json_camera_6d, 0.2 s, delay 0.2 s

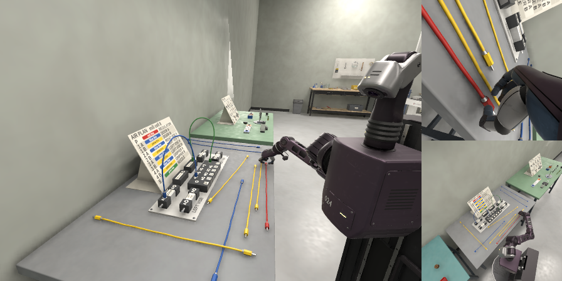R 335 140 1280, 8 74 67, -97 -9 22, 10, tips 14 23 91, 14 55 92, 5 37 62, -8 34 55, -18 33 50. Base. Camera 541, 2 -95 -31
{"arm": {"position": [0.335, 0.140, 1.280], "rotation": [-0.220, 0.665, -0.714, -0.972, -0.088, 0.218], "gripper": 0.010, "thumb": [0.014, 0.023, 0.091], "index": [0.014, 0.055, 0.092], "middle": [0.005, 0.037, 0.062], "ring": [-0.008, 0.034, 0.055], "little": [-0.018, 0.033, 0.050]}, "base": [0.000, 0.000, 0.000]}

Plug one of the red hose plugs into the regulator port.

{"arm": {"position": [0.333, 0.154, 1.280], "rotation": [-0.219, 0.664, -0.715, -0.972, -0.088, 0.216], "gripper": 0.010, "thumb": [0.014, 0.023, 0.091], "index": [0.014, 0.056, 0.092], "middle": [0.005, 0.036, 0.063], "ring": [-0.008, 0.034, 0.055], "little": [-0.018, 0.033, 0.049]}, "base": [0.000, 0.000, 0.000]}
